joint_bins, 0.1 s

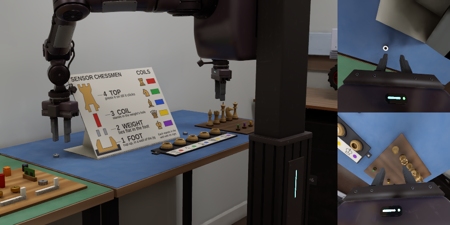R joints 100 66 -122 101 -67 0 64, 440 -359 125, 0 0 -100, 87 -49 0, 50. L joints 88 64 -117 89 -60 0 49, 455 396 65, 0 -1 -100, -91 -41 1, 34. Torso joints 812. Base. Camera -912 1190 429, 72 -67 -18, -68 -73 0

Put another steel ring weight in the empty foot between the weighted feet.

128 128 128 128 128 128 128 115 124 122 128 119 131 131 126 80 128 128 128 128
